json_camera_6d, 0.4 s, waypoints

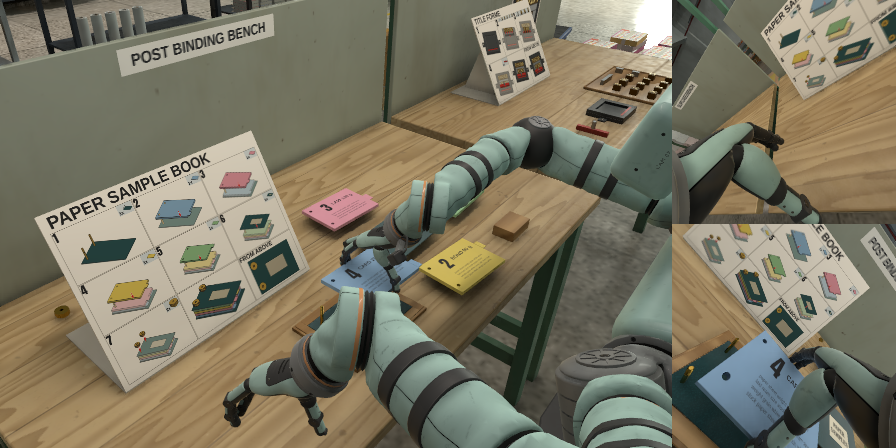R 61 91 989, 2 83 56, -75 -36 55, 81, tips 13 -15 100, 18 98 98, 3 99 99. L -66 229 654, -1 84 55, 98 12 -17, 81, tips 13 10 103, 18 -89 104, 3 -90 105. Base. Camera 711, 1 -84 -55
{"right": {"position": [0.061, 0.091, 0.989], "rotation": [-0.656, 0.434, -0.618, -0.755, -0.355, 0.552], "gripper": 0.081, "thumb": [0.013, -0.015, 0.100], "index": [0.018, 0.098, 0.098], "middle": [0.003, 0.099, 0.099]}, "left": {"position": [-0.066, 0.229, 0.654], "rotation": [0.207, -0.535, 0.819, 0.978, 0.120, -0.169], "gripper": 0.081, "thumb": [0.013, 0.010, 0.103], "index": [0.018, -0.089, 0.104], "middle": [0.003, -0.090, 0.105]}, "base": [0.000, 0.000, 0.000]}

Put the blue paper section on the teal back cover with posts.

{"right": {"position": [0.061, 0.091, 0.988], "rotation": [-0.656, 0.435, -0.617, -0.755, -0.353, 0.553], "gripper": 0.081, "thumb": [0.013, -0.005, 0.103], "index": [0.017, 0.092, 0.101], "middle": [0.003, 0.096, 0.099]}, "left": {"position": [-0.066, 0.242, 0.662], "rotation": [0.206, -0.536, 0.818, 0.978, 0.119, -0.169], "gripper": 0.081, "thumb": [0.013, 0.010, 0.103], "index": [0.018, -0.089, 0.104], "middle": [0.003, -0.090, 0.105]}, "base": [0.000, 0.001, 0.000]}
